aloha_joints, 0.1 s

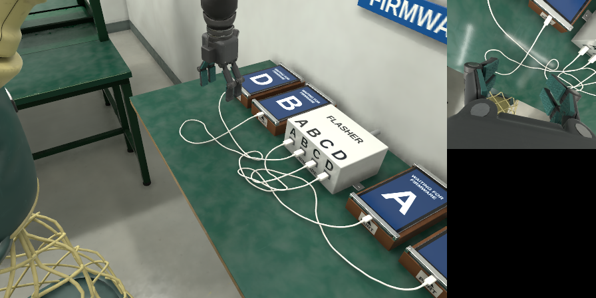R joints 137 6 24 112 -38 -35 44, 670 -57 1002, 0 0 -100, 5 -100 0, 90. Torso joints 705. Base. Camera 158 -675 1503, 48 57 -67, 76 -65 0
[2.394, 0.101, 0.423, 1.954, -0.656, -0.607, 0.773, 0.80, 0.705, 0.000, 0.000, 0.000]

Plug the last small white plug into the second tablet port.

done
